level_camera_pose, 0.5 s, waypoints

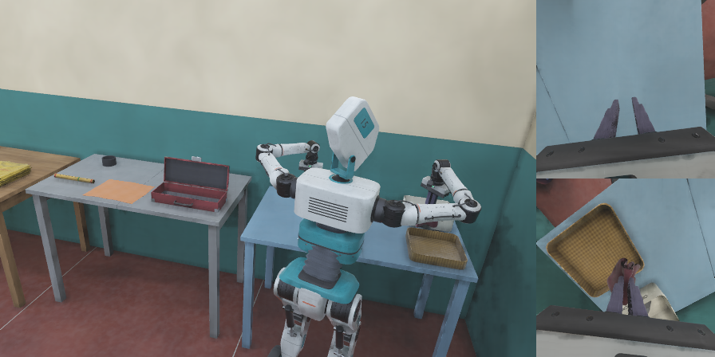R 859 897 1725, 3 99 14, -58 -10 81, 10. L 284 953 2029, 0 100 0, -95 0 31, 30. Base. Camera 1895, 2 40 91, 100 -5 0
R715724681503599514442490581010 L571738757500600500405500531030 B500500500

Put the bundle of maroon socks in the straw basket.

R726754665485591539447459574005
